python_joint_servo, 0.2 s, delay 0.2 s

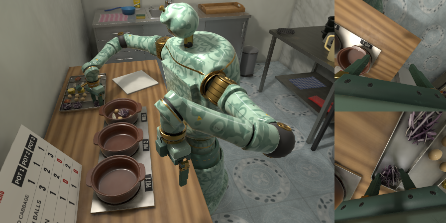R joints 97 67 -101 104 -122 90 -15, 478 -372 22, 0 0 -100, 44 -90 0, 50. L joints 135 82 -99 113 158 -140 88, 400 421 253, 0 0 -100, 0 100 0, 110. Torso joints 247. Base. Camera 613 823 794, -35 -72 -60, -89 45 -1
right.servo_j([1.694, 1.169, -1.769, 1.810, -2.134, 1.569, -0.260])
right.gripper.move(0.050)
left.servo_j([2.348, 1.423, -1.734, 1.973, 2.760, -2.451, 1.532])
left.gripper.move(0.110)
torso.move(0.247)
base.move(0.000, 0.000, 0.000)

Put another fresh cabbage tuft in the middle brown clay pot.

right.servo_j([1.694, 1.170, -1.769, 1.810, -2.134, 1.570, -0.261])
right.gripper.move(0.044)
